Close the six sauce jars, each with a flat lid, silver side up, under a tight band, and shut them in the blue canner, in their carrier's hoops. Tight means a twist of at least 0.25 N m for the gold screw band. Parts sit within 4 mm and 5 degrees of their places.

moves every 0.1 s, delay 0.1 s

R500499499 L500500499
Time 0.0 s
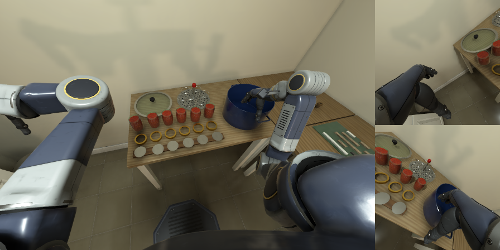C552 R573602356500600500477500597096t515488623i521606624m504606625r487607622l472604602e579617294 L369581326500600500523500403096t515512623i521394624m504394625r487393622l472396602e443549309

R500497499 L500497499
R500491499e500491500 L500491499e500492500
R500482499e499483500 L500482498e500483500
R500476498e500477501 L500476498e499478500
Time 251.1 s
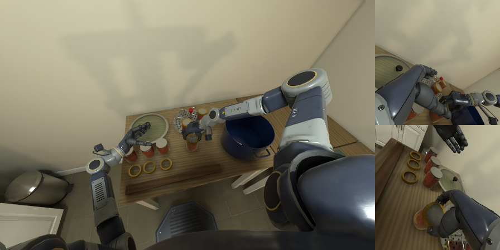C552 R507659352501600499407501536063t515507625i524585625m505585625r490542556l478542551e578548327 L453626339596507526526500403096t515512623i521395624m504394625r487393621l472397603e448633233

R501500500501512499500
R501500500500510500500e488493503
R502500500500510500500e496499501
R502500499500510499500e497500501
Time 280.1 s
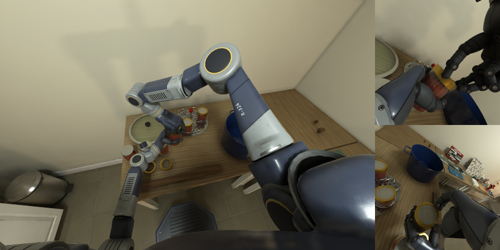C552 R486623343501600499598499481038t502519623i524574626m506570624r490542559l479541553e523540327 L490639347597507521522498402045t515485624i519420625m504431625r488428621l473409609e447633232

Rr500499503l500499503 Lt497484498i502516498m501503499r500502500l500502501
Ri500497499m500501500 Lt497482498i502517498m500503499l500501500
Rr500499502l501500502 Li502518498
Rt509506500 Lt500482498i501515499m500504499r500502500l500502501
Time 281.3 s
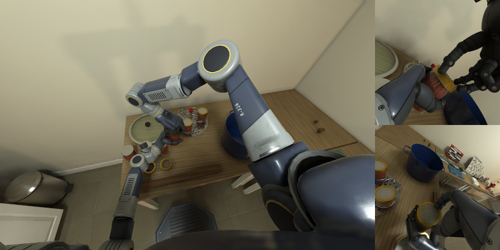C552 R485624342500600500598500480045t505513624i524571625m506576626r490540564l479540558e521537325 L490639346597507522522499403044t512485623i521422625m504432625r487431621l472411609e447633231

R501492500t504492500i500514500m500509500r500500501 Lt503481498r500502500l499501500
R501488499t508484500i500521500m500516500r500500502l500499501
R501487499t508482500i500519501m500519500
R501490500500495500500t505490500i500513500
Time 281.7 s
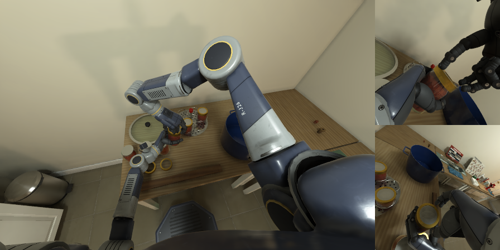C552 R485621343500600500598500480067t509504624i524585625m506586626r491540565l479540558e522535325 L490639346597507523523500403043t512485623i521422625m504432625r487431622l472412609e447633231

R500495500500487500500t502498500i500506500l500500501 Lt505481498r500503499l500502500
R500498500500478500500t501502500
R500498500500470500500
R501497500500463500500e512491501 Ll501502500
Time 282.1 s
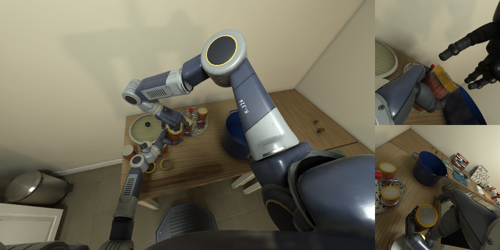C552 R485618343500600500600500499090t514494624i524599625m506599626r490540566l479539559e523533324 L490639346597507523523500403043t513485623i521422625m504432625r487431621l472414609e447633231

R501497500500457500500e521497506
R501497501501453501500e529500509
R501498501500452501500e535504510 Ll500502500
R501497501500452500500e539507510
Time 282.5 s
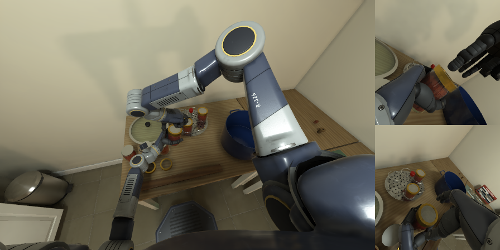C552 R485617344500600500581500559090t515494624i524599625m506599626r490540566l479539560e531530326 L490639346597507523523500403043t513485623i521422625m504432625r487431621l473415609e447633231

R500497501501452500500e542504507
R500497500500452501500e547506504
R500497500500452500500 Lt505481498m500502499l500502500
R500496501501453500500
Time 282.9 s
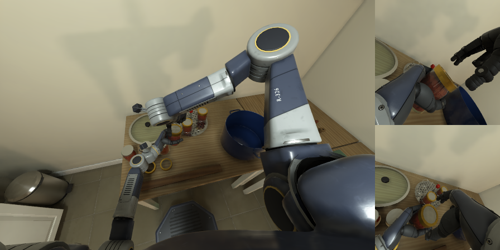C552 R485616345500600499519501598090t515494624i524599625m506599626r490540566l479539560e550532329 L490638346597507523523500403043t513485623i521422625m504432625r487431621l473417609e447633231

R500496501500455501500
R500497501500459501500e545508492 Lm500502500l500502500
R500498501500464501500e537513493
R500498501500471500500
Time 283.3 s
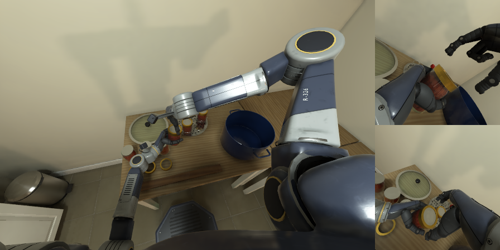C552 R485615345500600500453500588090t515494624i524599625m506599626r490540566l479539560e570533326 L490638346597507523523500403043t514485623i521422625m504432625r487432621l472419609e446633231

R500498502500477500500 Ll500502500
R500499501500483501500e514512497
R500499499500490501500e511515499
R500499499500494500500
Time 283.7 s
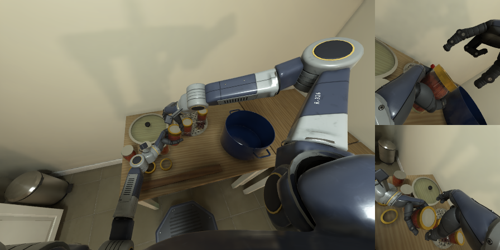C552 R485614346500600500424500565090t515494624i524599625m506599626r490540566l479539560e579537324 L490639346597507523523500403043t515485623i521422625m504432625r487432621l472421609e446633231

R500500499
R500500498500499500500
hold
hold
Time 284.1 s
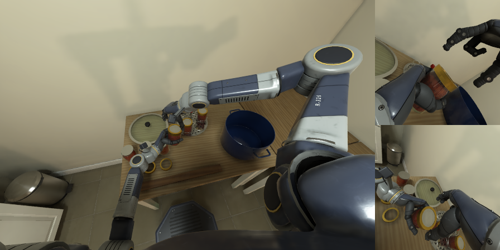C552 R485614346500600500420500560090t515494624i524599625m506599626r490540566l479539560e581539324 L490638346597507523523500403043t515485623i521422625m504432625r487432621l472421609e446633231

L500499499501500500500
L502499500503500498500
R500500499 L503498501505500496500
R500503499 L502498501507500495500r500503499l500502500
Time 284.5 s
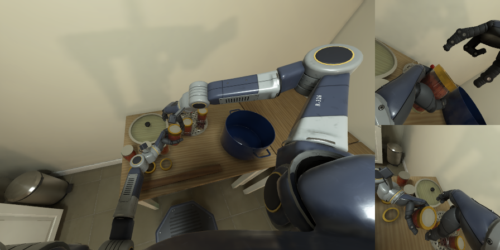C552 R485614346500600500420500560090t515494624i524599625m506599626r490540566l479539560e581539324 L490638346597505523523501403043t515485623i521422625m504432625r487432621l472421609e446633231

R501508499 L501499501507500494500
R501514500 L502499502506500494500
R501517500 L502499502506500495500
R501516499
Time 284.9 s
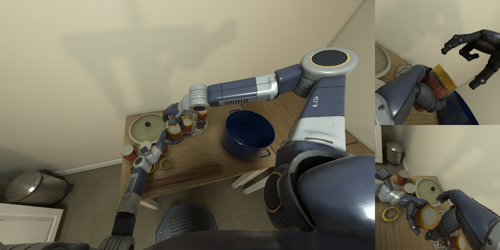C552 R485618347500600500420500560090t515494624i524599625m506599626r490540566l479539560e581542325 L491638347597494523523509403043t515485623i521422625m504432625r487432621l472422609e446633234

R501514498 L500499499
R500512498 L500498498501500500500
R499510498 L500498498
R499506498 L500498499
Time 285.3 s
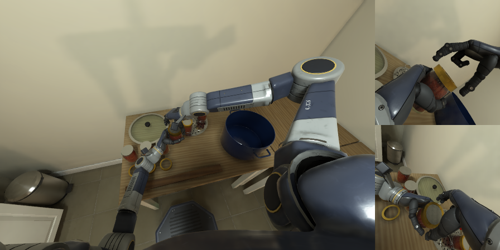C552 R485625347500600500420500560090t515494624i524599625m506599626r490540566l479539560e581547325 L492637348597490522523512404043t515485624i521422625m504432625r487432621l472422609e446633235

R500503498
L500499499500500501500
hold
hold
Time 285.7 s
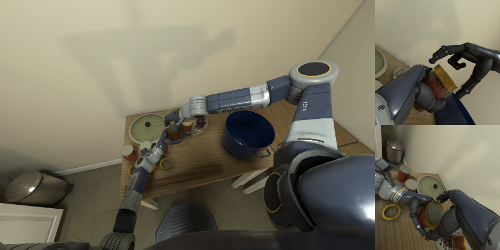C552 R485627346500600500420500560090t515494624i524599625m506599626r490540566l479539560e581548326 L492637348597490522523512404043t515485624i521422625m504432625r487432621l472422609e446633235

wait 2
Lt502481498r501503499l501501500
Rt500505500i500496500m500497500
Rt500513500i500488500m500489500
Rt500513500i500489500m500489500
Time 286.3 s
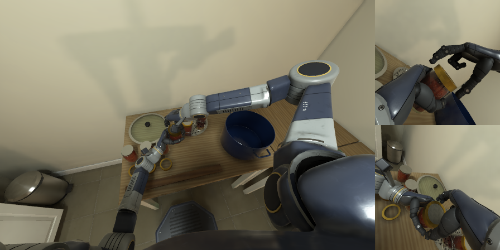C552 R485627346500600500420500560084t515497624i524596626m506598626r490540566l479539560e581548326 L492637348597491522523512404043t514485624i521422625m504432625r488432621l473422609e446633235

Rt500512500i500489500m500489500
Rt500501500m500488500
Rt500507500i499497500m500498499
Rt501522499i499492500m500494499r500500498l500500498 Lt503481498i499516498l499501500
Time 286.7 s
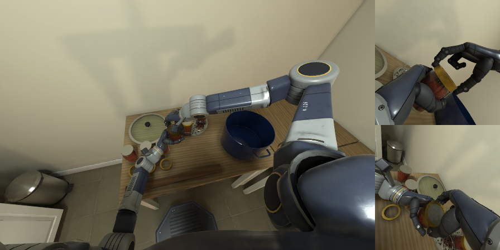C552 R485627346500600500420500560067t515504624i524587626m506586626r490540566l479539560e581548326 L492637348597491522523512404043t514485624i522422625m504432625r488432621l473422609e446633235

Rt502536494i499487499m500489497r500500497
Rt503537493i499483499m500485497l501500497 Li500515498
Rt502537493i498481499m500483497r500500497
Ri498480498m500482496r500500497l501501497 Ll501502500
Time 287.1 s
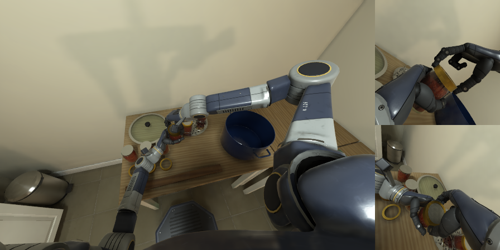C552 R485627346500600500420500560064t515509624i524588625m506587625r491540563l479539557e581548326 L492637348597491522523512404043t514485624i521423625m504432625r488432621l472422609e446633235

hold
R500500499500502500500m500482497r499500497l500500498
R500500498500510500500m500483497l500500498
R500500498500520500500r500501497l500500498e491508505
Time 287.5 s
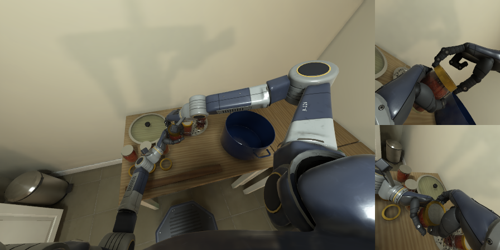C552 R485627346500600500424500565063t513508624i525587625m506587625r490540559l479540554e580549326 L492638348597491522523512403043t514485624i522423625m504432625r488432621l473423609e446633236

R499500499500530500500
R500500500501536500500t510536493i497482499m499482497l500501498e476513510
R501499500501536500500t514536493m498481497r499501499 L498498499e499501499
R501498500500531499500t518536493r499501499
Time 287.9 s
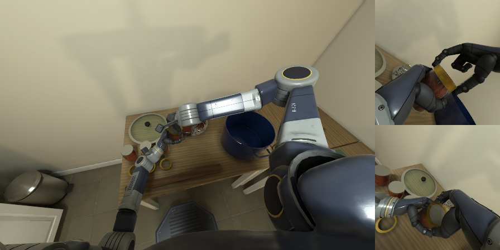C552 R485626346499600500456500590062t505509624i526585625m508588625r491541557l479540552e574552329 L492637348598491520521512403042t516485624i521423625m504433625r488433621l473423609e446633236

R501499500500519499500t518537493r499501499l500501499 Lm500501499r500502499
hold
Rt518537492i495483498m497480496r500502499 Lt499482498i500513499
hold
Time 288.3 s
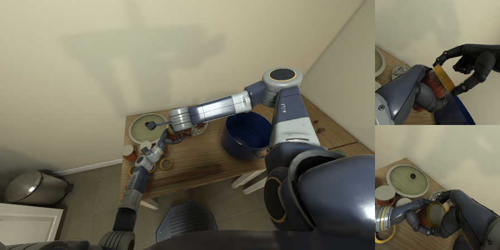C552 R485627346500600500475500597063t509509624i526585626m508588625r490542556l478542551e567555331 L493638348598491519520512403041t517485623i521424624m504434624r488434620l473423609e446633237

Rt518537492r500501500 L497499499t499486499i500510499
Lt500495500i500504500r500501500l500501500
Lt500501500i500499500m500499500r500499500l500499500
Lt501501500i500498500m500497500r500497500l500497500
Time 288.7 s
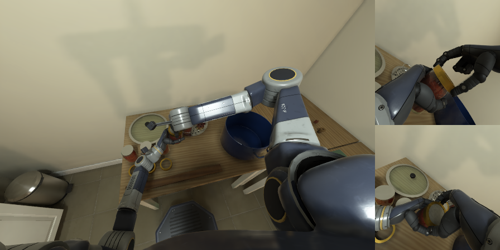C552 R485627346500600500476500597063t517508624i525586625m506587625r490543556l478542551e567555331 L492637348598491520521512403044t517487624i521423625m504434624r488434620l473423609e446633237

Rt505537492m500484497 L499500498t500501500i500497500m500496500r500496500l500497500
Rt499537492 Lt500502500i500497500m500495500r500495500l501497500
Rt496536492m501486497 Lt499511500i500488500m500481501r500481501l499487499
Rt495536492 Lt498521500i500477500m500478502r500478503l500482497
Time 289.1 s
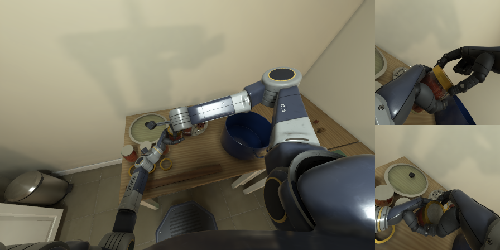C552 R486627346500600500477500597062t525509624i523587625m504585625r490543556l478542551e567555331 L492637348597491522523512403052t517490624i521418625m504429624r488429620l473418609e446633236

Rt495536492 Lt499521499i500479500m500475502r500475502l499480493
Li500489499m500479500r500478500l501486493
Rt496536493m502484497 Lt500504499i500497499m500486499l500492496
Li500498499l500499499
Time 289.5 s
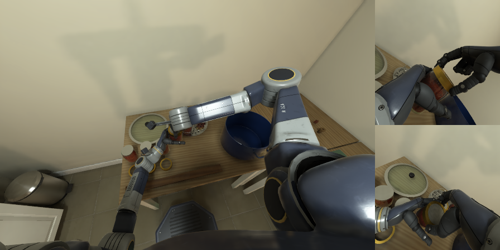C552 R486627346500600500477500597063t520508624i523587625m504586625r490543556l478542551e567555331 L492637348597491522523512404096t516512623i521396625m504398626r488397623l472395602e446633235

Lr500498499
Li500496499
Ll500502502
Rt499537493i499482499 Li500496498
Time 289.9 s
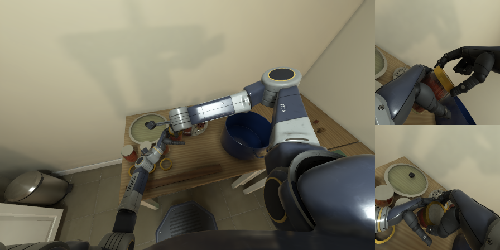C552 R486627346500600500477500597063t517508624i523587625m505586625r490543556l478542551e567555331 L492638348597491522523512404096t515512623i521394624m504394625r488393621l472395602e446633235

R500498498 Li500499500l500501501
Li500501500l500499500
hold
hold
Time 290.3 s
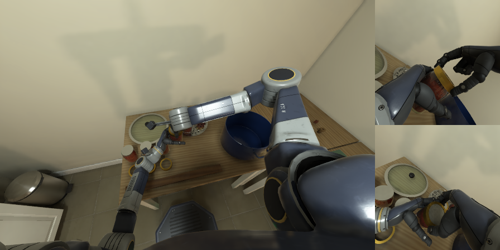C552 R486627346500600500477500597063t515508624i524586626m506587625r490543556l478542551e567555331 L492638348597491522523512404096t515512623i521394624m504394625r488393621l472397603e446633235

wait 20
Rt503537493
hold
hold
hold
hold
hold
hold
hold
hold
hold
hold
L495499498
L489500496
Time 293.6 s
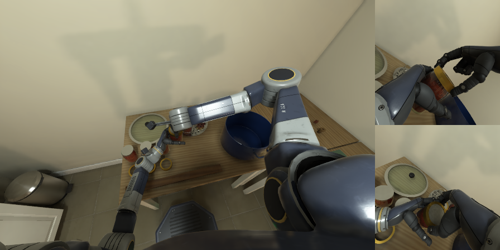C552 R486627346500600500477500597063t515508625i524586626m506587625r490543556l478542551e567555331 L492638348597491522523512404096t515512623i521394624m504394625r488393621l472397603e446633235

L480501493
R500498499 L470502491
R504498503500499500500 L459502490
R509498509500498500500 L454499489499500500500
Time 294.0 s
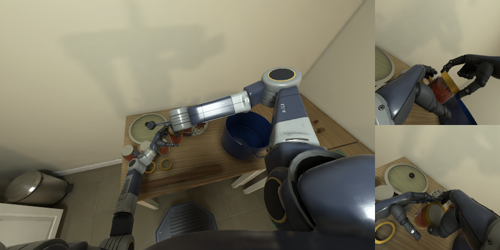C552 R486627346500600500477500597063t515508625i524586626m506587625r490543556l478542551e567555331 L481638345597491523524512404096t515512623i521394624m504394625r488393621l472397603e446633234

R516498518500496500500 L456492489497500502500
R523498526500494499500 L461485490495499505500
R531498535500492499500e534491486 L469480491493499506500
R536498541500490500500e533489484 L476478493493499506500
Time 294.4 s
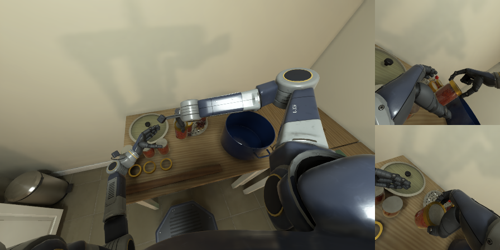C552 R494627356501600499470501595063t515508625i524586626m506587626r490543556l478542551e576554329 L462634341597497524524507403096t515512623i521394624m504394625r488393621l472397603e448633232

R540498546501490500500e531490483 L481480495494499505500
R540498547501490499500 L485484495496499504500
R536499541500491499500 L490489496497499502500
R531497535501492500500 L493492498
